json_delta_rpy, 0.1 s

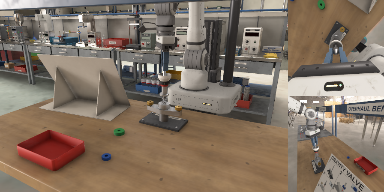R 457 14 240, 0 0 -100, -77 -64 0, 20. Base. Camera 1275 421 420, -81 -50 -31, -52 85 -1

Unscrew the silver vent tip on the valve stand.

{"arm": {"position": {"x": 0.3, "y": 0.0, "z": 0.1}, "rotation": {"roll": 0.0, "pitch": 0.0, "yaw": 11.4}, "grip": 0.13}}
